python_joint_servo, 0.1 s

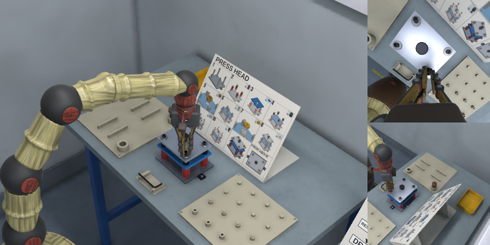R joints 17 9 21 80 0 69 -49, 598 -168 131, 0 0 -100, 54 -84 0, 9. Torso joints 49. Base. Camera -514 -1050 1470, 59 47 -65, 62 -79 -1
arm.servo_j([0.289, 0.165, 0.360, 1.399, 0.002, 1.212, -0.862])
arm.gripper.move(0.009)
torso.move(0.049)
base.move(0.000, 0.000, 0.000)

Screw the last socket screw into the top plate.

arm.servo_j([0.289, 0.164, 0.361, 1.401, 0.002, 1.211, -0.356])
arm.gripper.move(0.007)
